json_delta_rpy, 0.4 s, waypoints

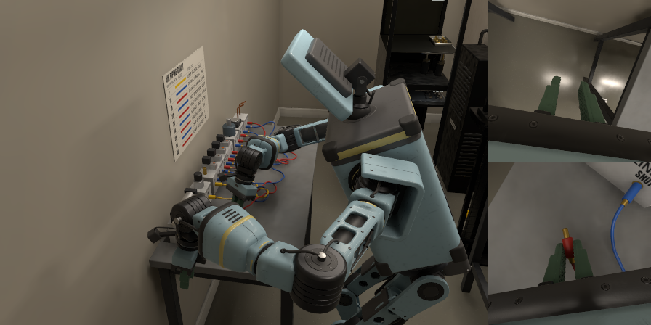R 493 18 78, 23 28 -93, 77 -64 0, 13. L 496 449 187, 17 0 -98, 1 -100 0, 28. Base. Camera 158 1127 916, 22 -85 -48, -97 -23 -4

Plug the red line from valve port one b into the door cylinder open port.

{"right": {"position": {"x": 64.8, "y": 56.9, "z": -3.4}, "rotation": {"roll": 1.3, "pitch": -1.6, "yaw": -28.3}, "grip": 0.00}, "left": {"position": {"x": -0.1, "y": 0.0, "z": -0.1}, "rotation": {"roll": -0.1, "pitch": 0.0, "yaw": 0.0}}, "base": {"forward": 0.0, "left": -0.2, "turn_left": 0.0}}
